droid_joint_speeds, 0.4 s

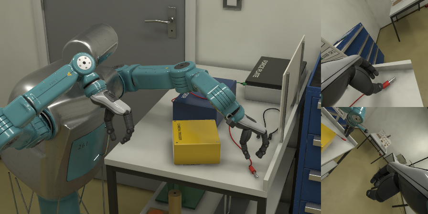R joints 156 53 -84 122 93 -98 61, 498 -217 203, 9 -13 -99, 99 8 8, 22, tips 15 28 124, 21 65 125, 4 65 125. L joints 128 3 -96 46 68 -91 90, 768 114 62, 7 -8 -99, -68 -74 1, 24, tips 15 -27 124, 21 -66 125, 4 -66 125. Torso joints 68. Base. Camera 1322 -1256 929, -50 75 -43, 84 54 -2

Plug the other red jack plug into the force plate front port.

[0.00, 0.00, 0.00, 0.00, 0.00, 0.00, 0.00, 0.78, 0.000, 0.000, 0.000, 0.000, 0.000, 0.000, 0.000, 0.000, 0.000, -0.09, 0.03, 0.01, 0.05, -0.03, 0.06, 0.07, 0.75, 0.000, 0.000, 0.000, 0.000, 0.000, 0.000, 0.000, 0.000, 0.000, 0.000, 0.000, 0.000, 0.000]
